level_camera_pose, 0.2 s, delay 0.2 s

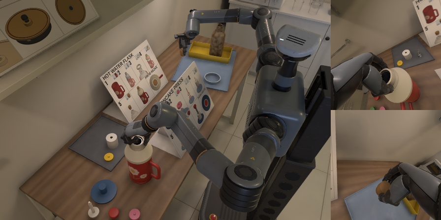R 109 858 1368, 0 100 0, -18 0 98, 32, tips 17 21 123, 26 69 125, 6 68 124, -14 43 56. L -109 816 637, 0 100 0, 98 0 -20, 42, tips 16 -17 123, 26 -75 124, 6 -76 124, -13 -41 58. Base. Camera 1055, 0 71 71, 100 0 0
R527714592500600500482500598032t500500500i500500500m500500500r500500500 L473704409500600500598500480042t500500500i500500500m500500500r500500500 B500500500

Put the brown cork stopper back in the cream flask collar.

R527715592500600500482500598016t503520495i499489497m500492498r500500501 L472706409501600500561499421027t504462488i498519495m500519494r500499498
